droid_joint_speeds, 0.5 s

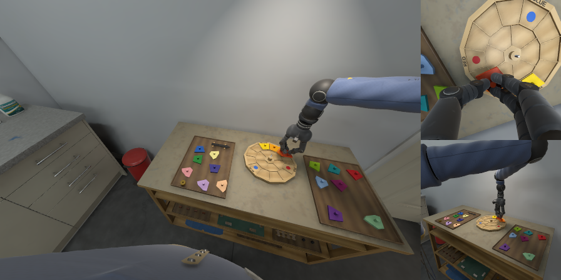R joints 105 35 -117 101 -69 8 85, 779 -204 103, 0 1 -100, 36 93 1, 0, tips 0 -13 176, 15 9 177, -15 9 177. Torso joints 708. Base. Camera 134 23 707, 66 25 -70, 35 -94 -1

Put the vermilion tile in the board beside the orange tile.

[-0.10, 0.06, -0.02, -0.04, 0.05, -0.09, 0.00, 1.00, 0.000, 0.000, 0.000, 0.000, 0.000, 0.000, 0.000, 0.000, 0.000, 0.000, 0.000, 0.000, 0.000]
